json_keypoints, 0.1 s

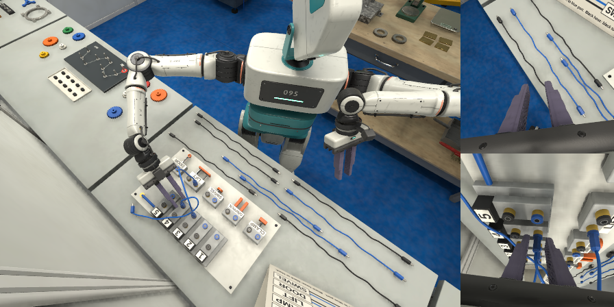R 506 -331 923, 40 55 -73, -81 59 1, 29. L 343 219 1057, 39 28 -88, 57 -82 0, 28. Base. Camera 737 -93 1767, -48 -9 -87, -19 98 0
{"right": {"points": [458.2, -397.4, 1010.9, 525.7, -345.4, 923.0, 486.6, -316.7, 923.3]}, "left": {"points": [296.5, 186.2, 1162.6, 357.1, 199.6, 1057.0, 329.3, 239.3, 1057.2]}, "base": [0.0, 0.0, 0.000]}

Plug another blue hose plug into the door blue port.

{"right": {"points": [449.5, -409.1, 1029.9, 517.0, -357.1, 942.0, 477.9, -328.4, 942.3]}, "left": {"points": [296.6, 186.1, 1162.4, 357.2, 199.5, 1056.9, 329.4, 239.2, 1057.1]}, "base": [-0.1, -0.1, 0.000]}
